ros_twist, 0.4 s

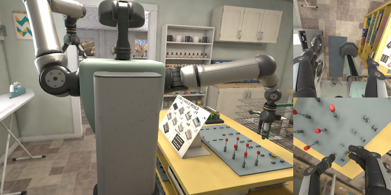R 74 -821 985, 1 -1 -100, 69 -72 2, 34, tips 0 -27 145, 23 25 147, 0 25 147, -23 102 129. L 506 225 1362, 0 0 -100, 0 -100 0, 126, tips 0 76 145, 23 -74 147, 0 -74 147, -23 -74 147. Base. Camera -642 53 1432, 94 -24 -26, -24 -97 3

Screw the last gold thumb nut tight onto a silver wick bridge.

right_twist: {linear: {x: -0.002, y: -0.005, z: -0.003}, angular: {x: 0.00, y: 0.00, z: 0.20}}
right_gripper: {position: 0.035}
right_thumb: {thumb_x: 0.000, thumb_y: 0.000, thumb_z: 0.000}
right_index: {index_x: 0.000, index_y: 0.000, index_z: 0.000}
right_middle: {middle_x: 0.000, middle_y: 0.000, middle_z: 0.000}
right_ring: {ring_x: 0.000, ring_y: 0.000, ring_z: 0.000}
left_twist: {linear: {x: -0.001, y: -0.001, z: -0.002}, angular: {x: 0.00, y: 0.00, z: 0.00}}
left_gripper: {position: 0.126}
left_thumb: {thumb_x: 0.000, thumb_y: 0.000, thumb_z: 0.000}
left_index: {index_x: 0.000, index_y: 0.000, index_z: 0.000}
left_middle: {middle_x: 0.000, middle_y: 0.000, middle_z: 0.000}
left_ring: {ring_x: 0.000, ring_y: 0.000, ring_z: 0.000}
cmd_vel: {linear: {x: 0.000, y: 0.000}, angular: {z: 0.000}}
